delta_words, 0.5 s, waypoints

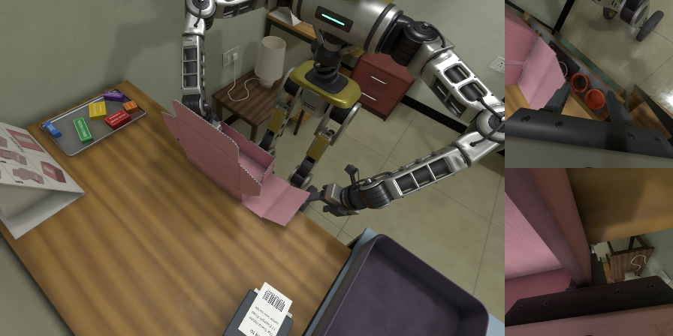R -66 695 614, 24 93 29, -78 0 63, 9. L 285 695 363, -37 88 29, 88 44 -21, 64. Base. Camera 1500, 9 82 57, 99 -11 0

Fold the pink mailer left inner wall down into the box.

R right 2 down 8 away 3 tipaway 1 tipright 1 close 9 L left 59 up 73 away 35 tipnear 4 cw 11 tipleft 4 open 1 B500500500
